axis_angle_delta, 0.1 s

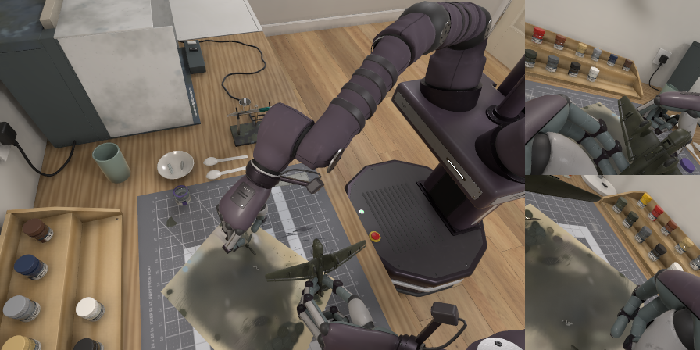R 774 185 49, 2 1 -100, 83 55 2, 9, tips 16 24 122, 16 61 123, 6 35 80, -9 33 70, -22 32 63. L 677 327 105, 0 -87 -50, -100 0 0, 5, tips 15 -32 141, 21 -52 141, 3 -51 141, -9 -32 70, -22 -32 63. Camera 827 453 634, -17 -57 -80, -97 26 2

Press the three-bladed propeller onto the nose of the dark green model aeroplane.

right position: 0.2 0.1 -0.5; rotation: 0.69 -0.73 -0.03 0.2; gripper: 1.0; thumb: 0.0 0.0 0.0; index: 0.0 0.0 0.0; middle: 0.0 0.0 0.0; ring: 0.0 0.0 0.0; little: 0.0 0.0 0.0
left position: 0.0 0.0 0.0; rotation: -0.87 0.45 0.22 0.1; gripper: 0.0; thumb: 0.0 -1.1 -0.3; index: -0.1 0.7 -0.3; middle: 0.0 0.4 -0.2; ring: 0.0 0.0 0.0; little: 0.0 0.0 0.0
